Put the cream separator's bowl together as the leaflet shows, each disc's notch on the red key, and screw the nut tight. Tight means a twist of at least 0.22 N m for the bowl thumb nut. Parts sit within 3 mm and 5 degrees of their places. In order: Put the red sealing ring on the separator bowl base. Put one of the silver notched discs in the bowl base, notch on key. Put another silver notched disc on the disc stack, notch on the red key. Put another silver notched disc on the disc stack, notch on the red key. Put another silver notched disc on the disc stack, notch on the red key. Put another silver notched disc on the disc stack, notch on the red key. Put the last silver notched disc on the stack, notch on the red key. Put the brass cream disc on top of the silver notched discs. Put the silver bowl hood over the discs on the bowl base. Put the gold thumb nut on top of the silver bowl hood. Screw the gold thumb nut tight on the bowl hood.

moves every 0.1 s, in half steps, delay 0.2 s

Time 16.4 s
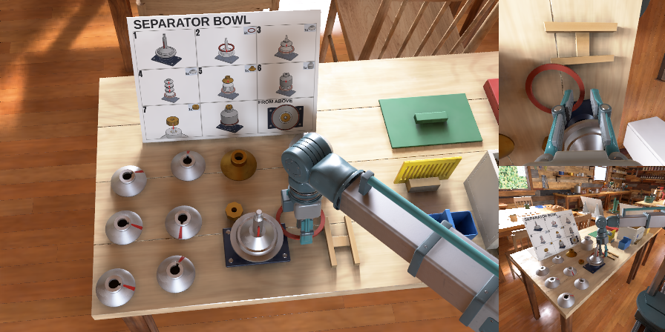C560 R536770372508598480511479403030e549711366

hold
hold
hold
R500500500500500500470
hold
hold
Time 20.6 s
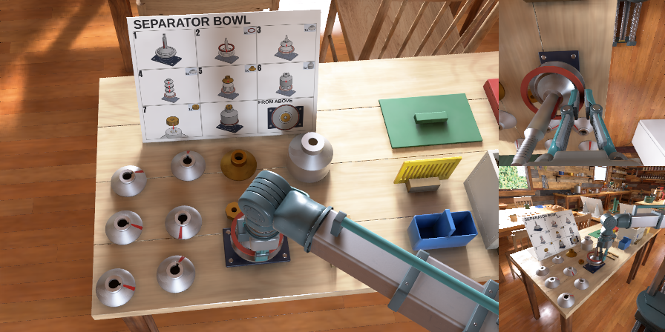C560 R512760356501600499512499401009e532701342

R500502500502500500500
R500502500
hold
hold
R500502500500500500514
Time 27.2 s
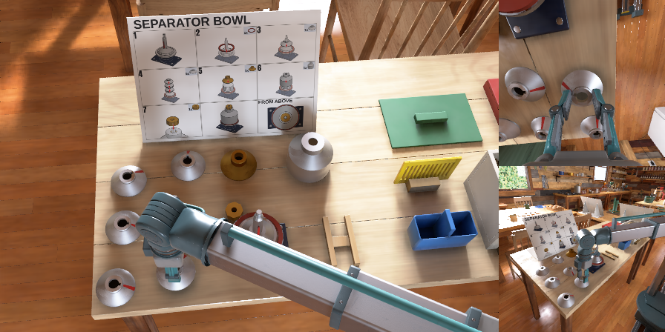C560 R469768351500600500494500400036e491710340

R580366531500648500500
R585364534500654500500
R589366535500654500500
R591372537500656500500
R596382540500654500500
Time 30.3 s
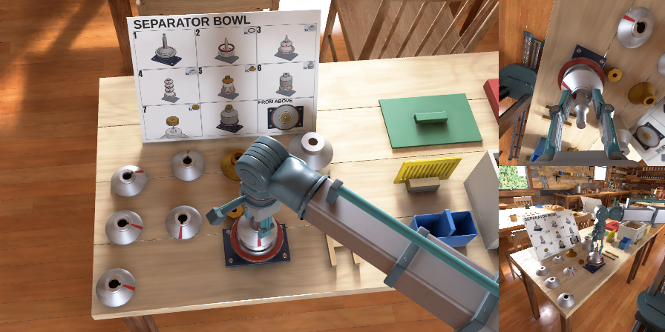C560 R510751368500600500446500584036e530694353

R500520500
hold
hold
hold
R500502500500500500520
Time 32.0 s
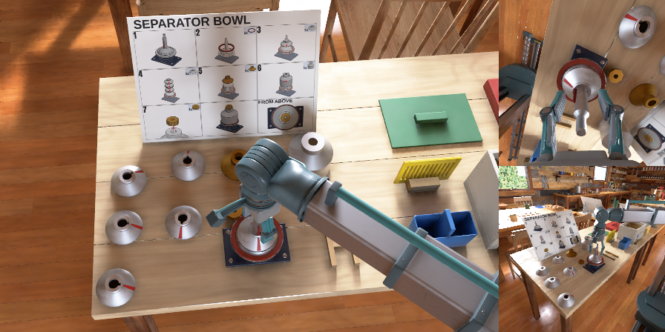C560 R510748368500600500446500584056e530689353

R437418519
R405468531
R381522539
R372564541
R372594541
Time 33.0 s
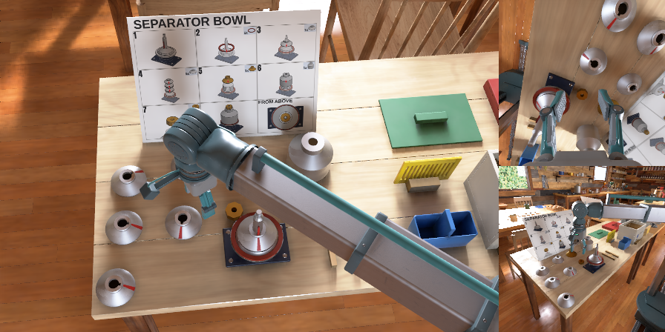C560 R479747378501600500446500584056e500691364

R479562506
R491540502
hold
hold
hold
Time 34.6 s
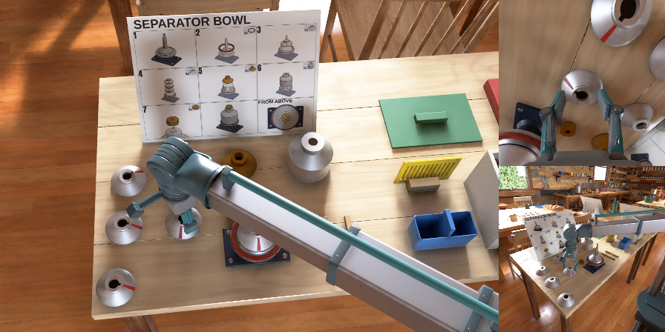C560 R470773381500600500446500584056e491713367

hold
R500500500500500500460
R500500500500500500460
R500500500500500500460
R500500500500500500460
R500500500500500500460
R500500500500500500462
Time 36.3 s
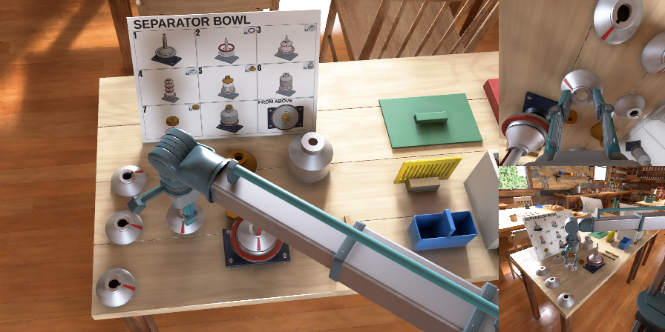C560 R474759379500600500443500582037e496698365

R597354471498486500500
R602360468498486500500
R606380467500488498500
R608410465500488498500
R602454468500488498500
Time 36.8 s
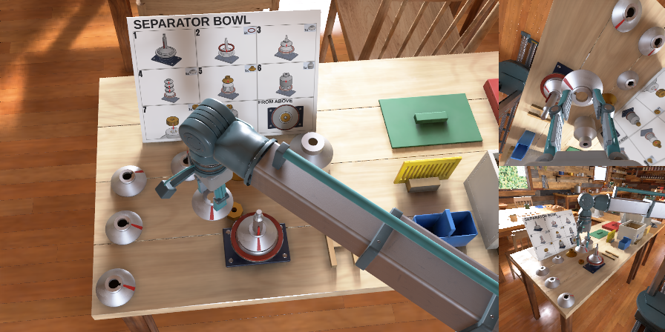C560 R490733375499600500436500577037e511678361

R588500474500490500500
R564530482500492500500
R537540489
R515532495500496500500
R504520499
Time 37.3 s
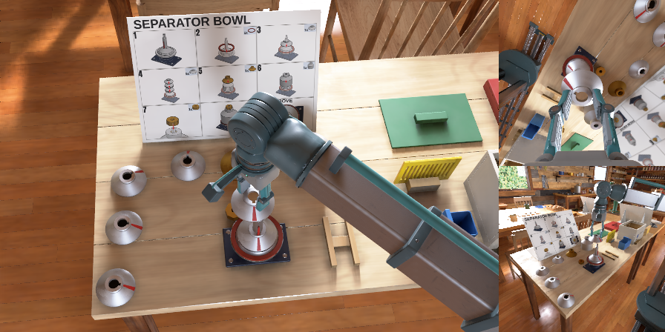C560 R508724369500600500430500572037e528671354

hold
hold
hold
hold
R500514498
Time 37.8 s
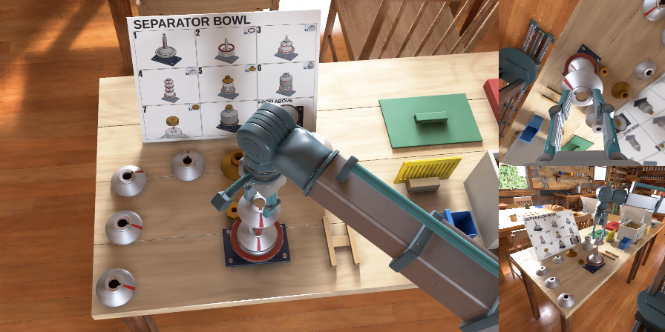C560 R510728368500600500429500571037e530674353

R500530498
R500556498
R500576500
R500582500
R500576500
R500560500500500500500
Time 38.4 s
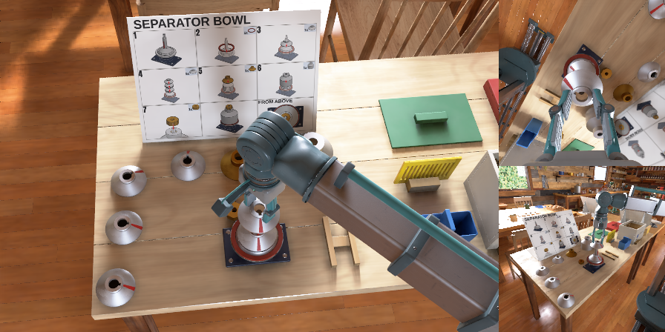C560 R510737368500600500429500571037e531683353

R500548500
R500540500
R500536500
R500534500
R500534500
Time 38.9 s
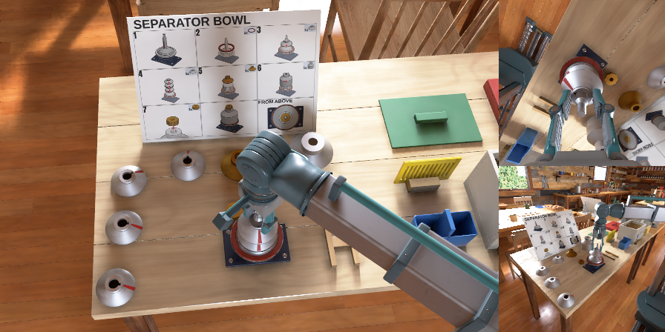C560 R510747368500600500429500571037e531691353

R500532500
R500526500
R500518500
hold
hold
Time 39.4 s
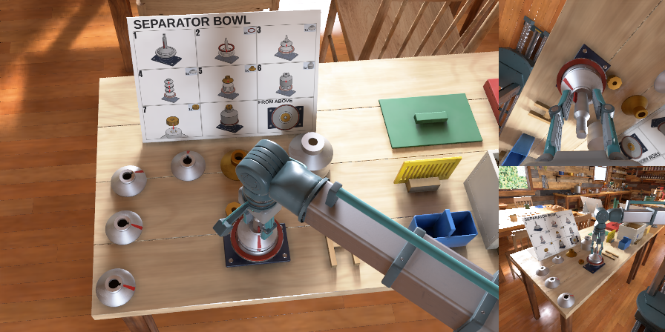C560 R510754368500600500429500571037e531696353

hold
R500502500500500500519
hold
hold
hold
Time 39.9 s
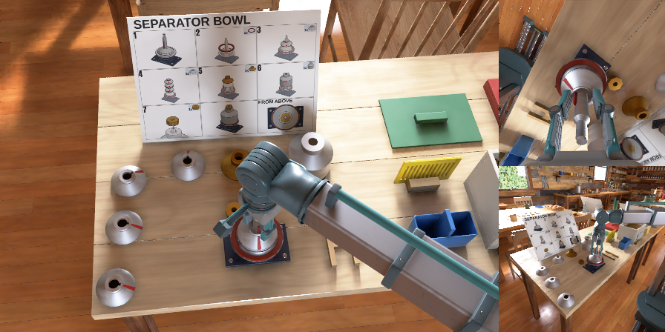C560 R510755368500600500429500571043e531697353

hold
hold
R500492500
R500478500
R500448500500502500500
R500410500
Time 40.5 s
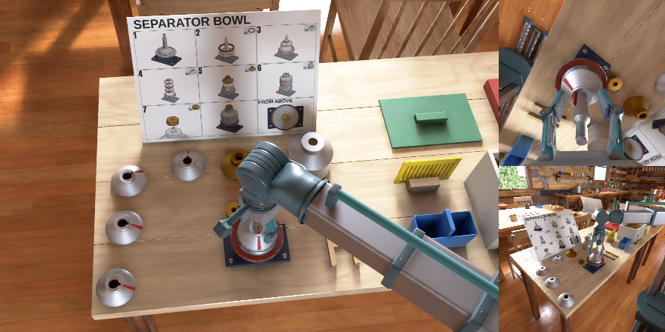C560 R510755368500600500429500571056e531697353

R497382506500504500500
R492374513
R473394534498504500500
R447430565498504500500
R423472595
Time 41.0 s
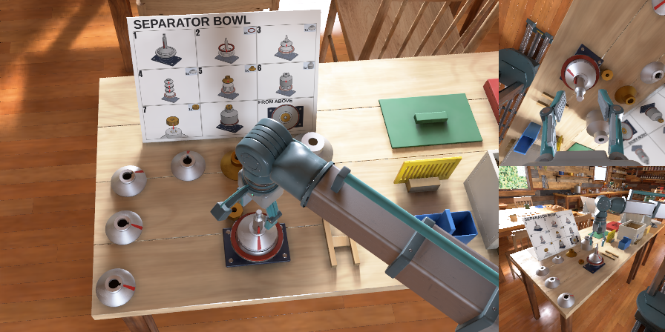C560 R510736369500600500430499572056e530683353

R407510617500504498500
R401540624500504498500
R399560626500506500500
R402576622
R405584618502504500500
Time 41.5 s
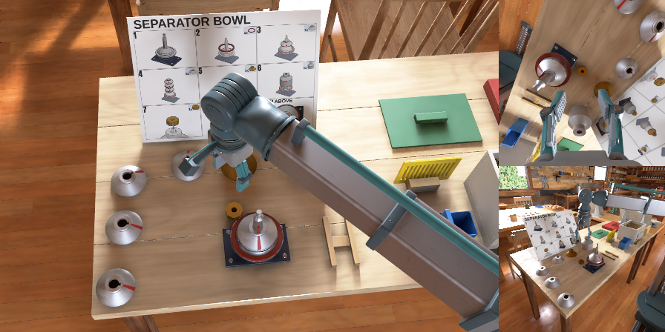C560 R495734388500600500432501574056e516678370

R410592611502504500500
R417596605502504500500
R429596588
R447590567
R464578542500502502500
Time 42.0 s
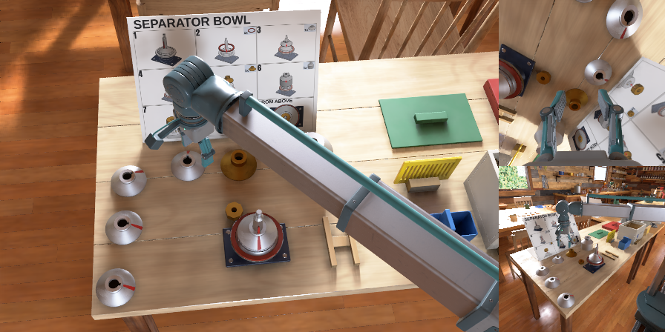C560 R475752412501600500435501576056e494695396

R481560523
R492540511
hold
R500508500
hold
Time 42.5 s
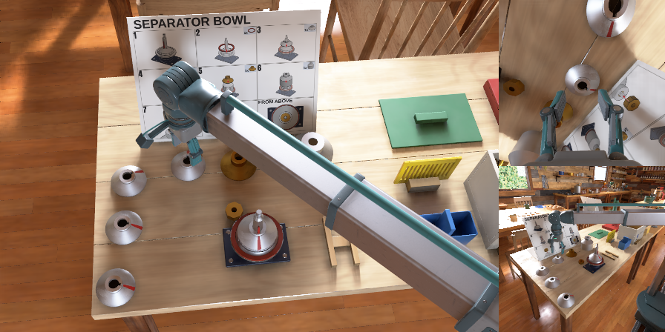C560 R471764417500600499435500576056e490705401

hold
hold
R500510500
R500522500
R498536500
R498546498
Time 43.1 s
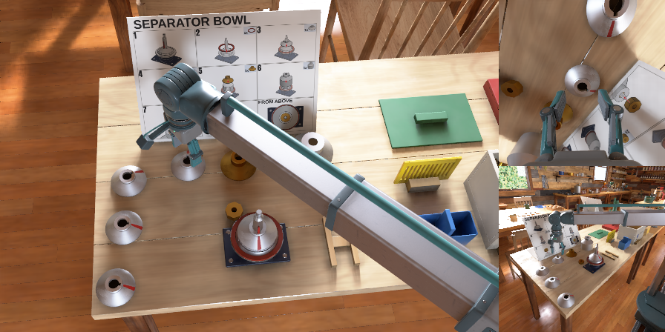C560 R471765417500600500436500576056e490706401

R498542498
R500532498
R500520500
hold
hold
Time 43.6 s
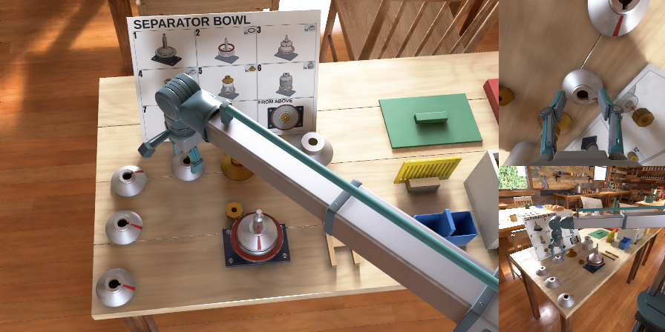C560 R471772417500600500436500576056e490712401

hold
hold
R500500500500500500460
R500500500500500500460
R500500500500500500460
R500500500500500500460
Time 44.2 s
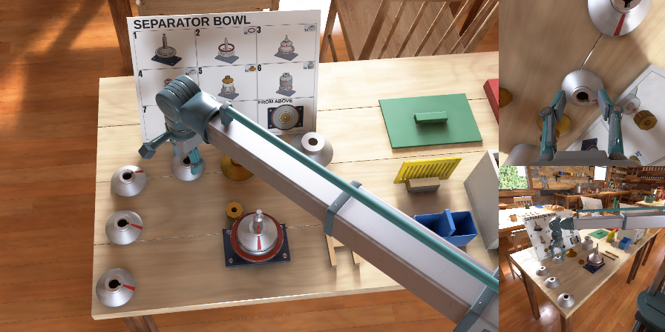C560 R471773417500600500436500576052e490714401

R500500500500500498462
hold
R500500500500498500500
R500488500500488500500
R500472498500472500500
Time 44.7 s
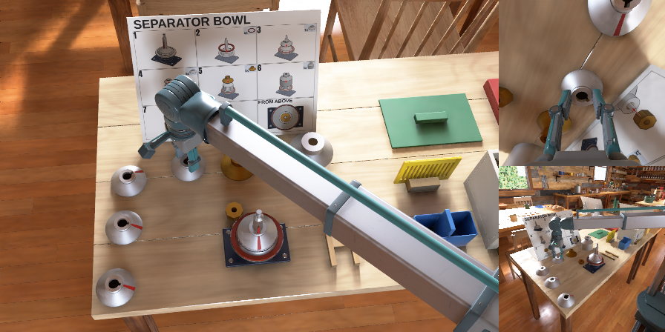C560 R471773417500600500435500576037e489713401

R508442489500440500500
R519414477500410500500
R537394454500380500500
R553384435500360500500
R564382420500348500500
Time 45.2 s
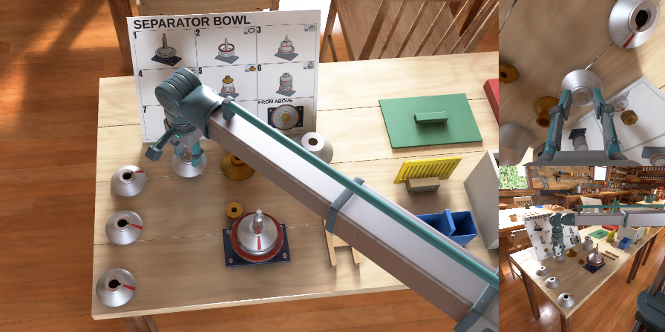C560 R472764415500600500414500551036e490707400

R569380415500344500500
R571382412500342500500
R571386412500342500500
R574392410500342498500
R576398408500342498500
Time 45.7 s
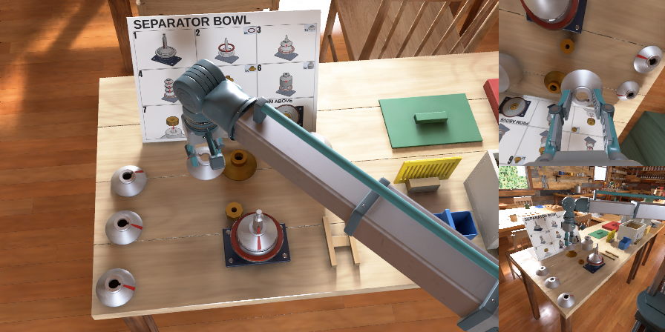C560 R484741400500600500411500454036e502687386

R581412403500342498500
R584428398498342498500
R582458397498350500500
R579486403498358500500
R563516422500378500500
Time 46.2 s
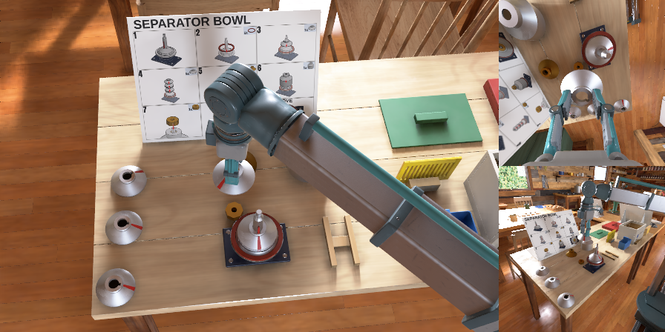C560 R500723381500600500496500400036e518670368

R547534444500398500500
R526540468500426500500
R511536484500450500500
R503524494500472500500
hold
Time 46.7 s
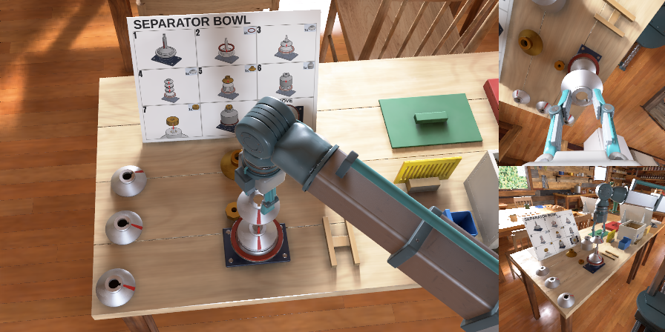C560 R510726369500600500564500423036e530672354

hold
hold
hold
R500514500
R500534500
R500562500
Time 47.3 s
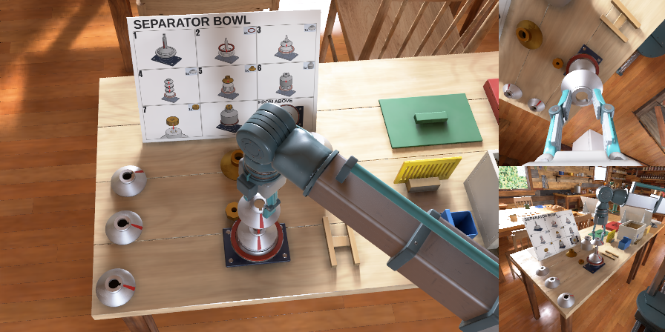C560 R510728368500600500571500429036e530675353

R500580500
R500582500
R500574498
R500560498
R500548500
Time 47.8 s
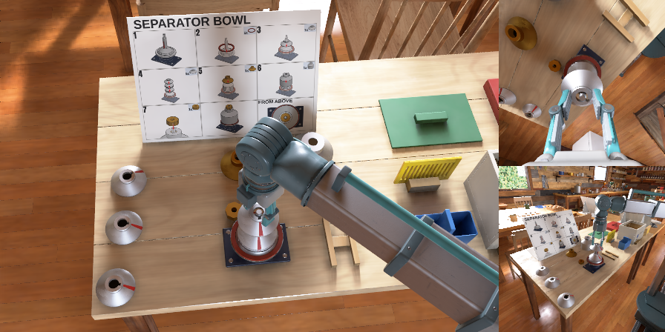C560 R510739368500600500570500429036e530684353

R500542500
R500536500
R500532500
R500528500
R500520500
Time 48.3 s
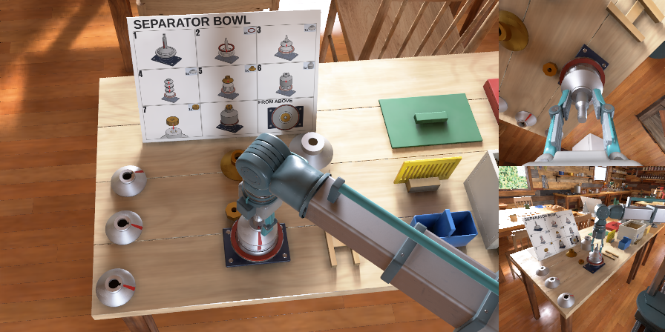C560 R510749368500600500570500429036e531693353

hold
hold
hold
R500502500500500500520
hold
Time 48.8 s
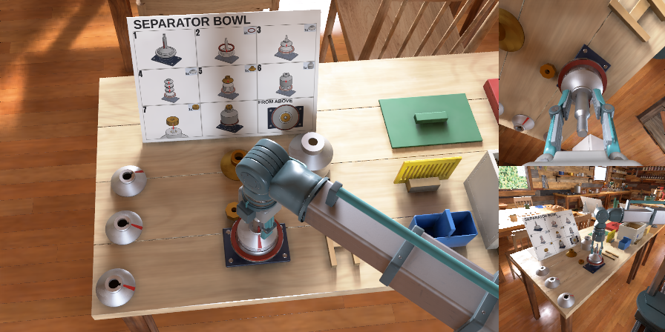C560 R510753368500600500570500429036e531696353

hold
hold
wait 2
R500490500
R500474500
R500442500
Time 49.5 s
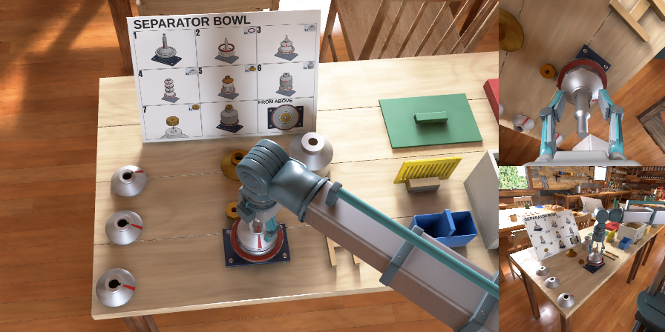C560 R510753368500600500570500429057e531696353

R500406500
R489384502
R469382504
R433408508
R390448514
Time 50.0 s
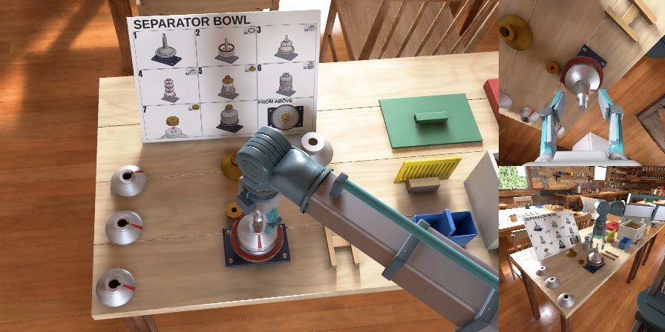C560 R510741368500600500570500429057e530686353

R354490517
R333522522
R327544521
R329560521
R334572520
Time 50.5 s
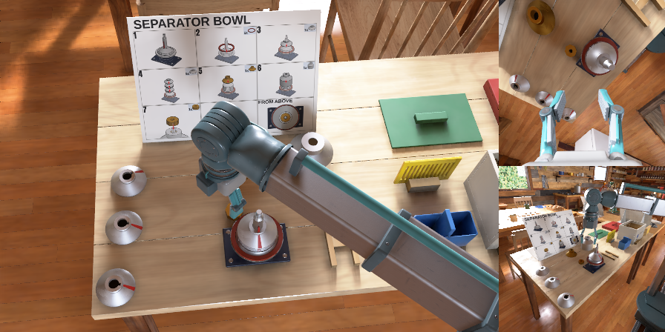C560 R490731371500600500570500429057e511677357

R337580520
R344588518
R352592517
R373594515
R398590511
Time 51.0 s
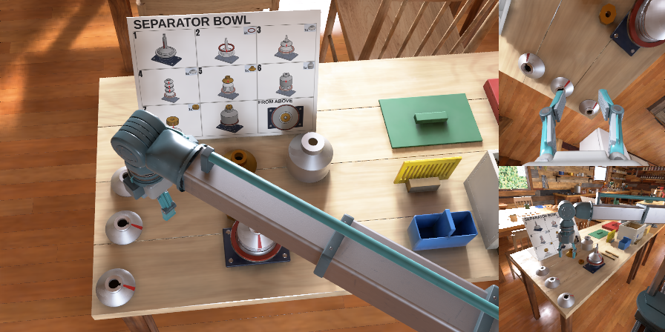C560 R458745375500600500570500429057e479688362

R431580508
R462562505
R483542503
hold
hold
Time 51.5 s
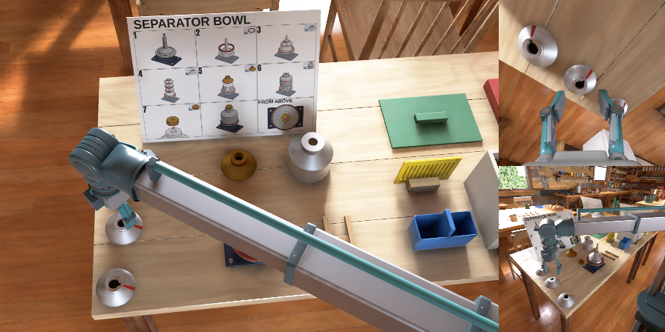C560 R438761377500600500570500429057e460703365

hold
hold
hold
R500510500
R500522500
R500538500
